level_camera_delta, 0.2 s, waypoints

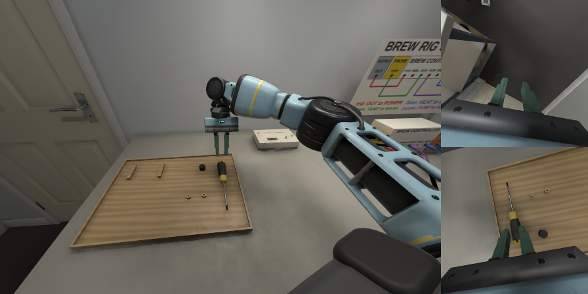R 5 319 407, 3 90 -43, -100 -1 -9, 20. L -650 320 36, -1 100 -1, -91 -1 -42, 30. Base. Head -25 36. Camera 425, 0 59 81, 100 0 0

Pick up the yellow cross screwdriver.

R500505501500500500535 L500500500 B500500500
